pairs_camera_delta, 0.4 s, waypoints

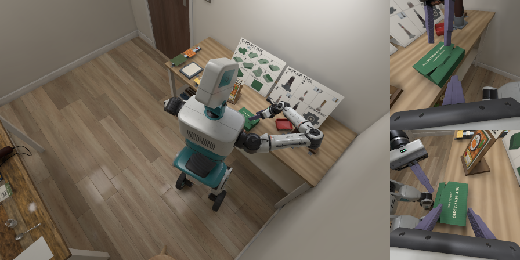R 429 -99 1565, -47 17 86, 73 -47 49, 78. L 280 -61 1594, 70 46 54, -16 84 -51, 0. Base. Camera 1365, -1 -52 -85

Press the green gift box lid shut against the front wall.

R: position x=-22 y=-22 z=+23 rotation rx=-4.9 ry=+0.7 rz=-1.3 | L: position x=+30 y=+14 z=-6 rotation rx=+0.1 ry=-1.5 rz=-2.5 | base forward=+0 left=+0 turn_left=+0.0
